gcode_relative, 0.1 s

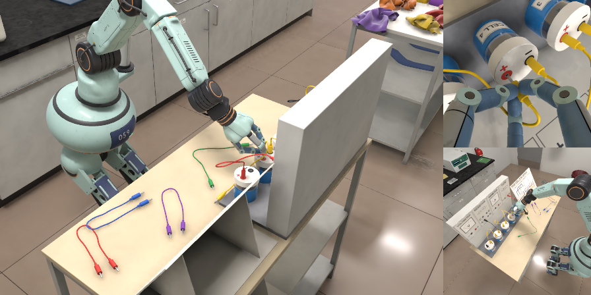R 627 -67 137, 58 34 -74, 61 42 67, 5, tips 0 -7 143, 11 4 145, -12 3 145. Base. Camera 1028 -1092 984, -37 70 -61, 88 48 2

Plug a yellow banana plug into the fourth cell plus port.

G91 G1 X0.0 Y0.0 Z-1.5 A0.0 B0.0 C0.0 S0.0
